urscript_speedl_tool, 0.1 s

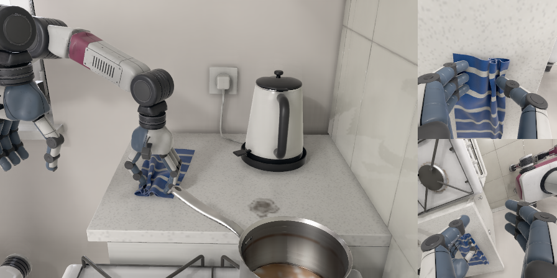R -320 333 641, 0 100 0, -96 0 29, 60, tips 0 -40 145, 23 38 147, 0 38 147, -23 38 147. L -133 485 820, -6 100 0, -99 -6 10, 46, tips 0 24 142, 23 -39 146, 0 -40 146, -23 -39 146. Camera 1416, 0 41 91, 100 0 0

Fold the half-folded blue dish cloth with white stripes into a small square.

speedl(in_tool([0.000, 0.000, 0.000, 0.00, 0.00, 0.00]), a=5) # right
rq_move(134) # right
set_thumb([0.000, 0.000, 0.000]) # right
set_index([0.000, 0.000, 0.000]) # right
set_middle([0.000, 0.000, 0.000]) # right
set_ring([0.000, 0.000, 0.000]) # right
speedl(in_tool([0.000, 0.000, 0.000, 0.00, 0.00, 0.00]), a=5) # left
rq_move(213) # left
set_thumb([0.000, 0.020, 0.021]) # left
set_index([0.000, 0.019, 0.010]) # left
set_middle([0.000, 0.020, 0.010]) # left
set_ring([0.000, 0.008, 0.010]) # left
